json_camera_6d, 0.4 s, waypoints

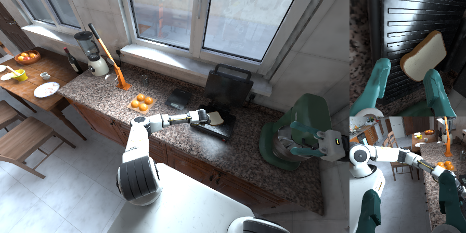R 352 61 411, -91 -23 33, 38 -79 48, 72. L 200 29 939, 32 15 94, 49 -87 -3, 42. Camera 903, 0 -60 -80
{"right": {"position": [0.352, 0.061, 0.411], "rotation": [-0.150, -0.563, -0.813, 0.378, -0.792, 0.479], "gripper": 0.072}, "left": {"position": [0.200, 0.029, 0.939], "rotation": [-0.813, -0.463, 0.352, 0.486, -0.874, -0.027], "gripper": 0.042}}

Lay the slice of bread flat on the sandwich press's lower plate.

{"right": {"position": [0.352, 0.060, 0.412], "rotation": [-0.152, -0.564, -0.812, 0.378, -0.792, 0.479], "gripper": 0.072}, "left": {"position": [0.136, 0.004, 0.913], "rotation": [-0.813, -0.463, 0.352, 0.488, -0.872, -0.021], "gripper": 0.042}}
